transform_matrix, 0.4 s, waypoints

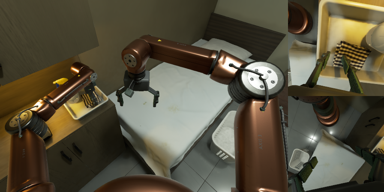R 509 44 1173, 0 0 -100, 0 100 0, 138. L 714 369 939, 1 -1 -100, 79 62 1, 48. Camera 103 3 1703, 66 2 -75, 3 -100 0
right matrix: -1.000 0.000 -0.001 0.509 0.000 1.000 0.002 0.044 0.001 0.002 -1.000 1.173; gripper: 0.138
left matrix: -0.618 0.786 0.015 0.714 0.786 0.618 -0.009 0.369 -0.016 0.006 -1.000 0.939; gripper: 0.048

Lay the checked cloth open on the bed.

right matrix: -1.000 0.000 -0.001 0.509 0.000 1.000 0.003 0.044 0.001 0.003 -1.000 1.173
left matrix: -0.617 0.786 0.015 0.714 0.786 0.618 -0.009 0.369 -0.016 0.006 -1.000 0.925
